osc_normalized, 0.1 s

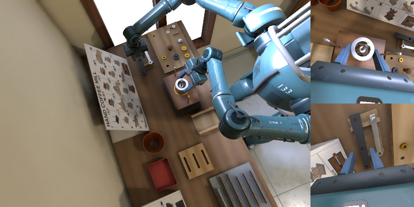R 521 -446 65, 0 0 -100, -100 9 0, 40. L 385 -181 161, 58 0 -81, 0 -100 0, 59. Base. Camera 576 215 1241, -3 -31 -95, -93 37 -9

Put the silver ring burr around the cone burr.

[0.000, 0.000, 0.000, 0.000, 0.000, 0.000, 0.27, 0.001, -0.002, -0.008, 0.000, 0.000, 0.000, 0.18, 0.000, 0.000, 0.000]
